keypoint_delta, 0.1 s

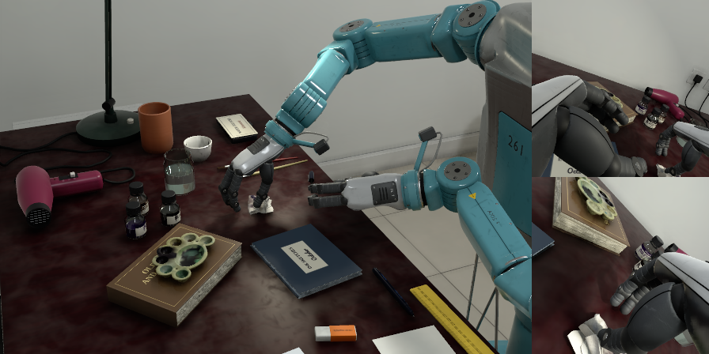R -39 678 1076, -13 99 -6, -89 -14 -43, 30, tips 15 24 125, 21 69 125, 4 70 125. L 107 572 957, -57 39 72, 80 8 59, 44, tips 15 -17 124, 22 -76 125, 4 -76 125. Camera 698, 0 50 87, 100 0 0

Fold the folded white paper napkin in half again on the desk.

R499491501499499498507501502t500501499i500500500m500500501 L499500500497501498504501503t500500500i500500500m500500500
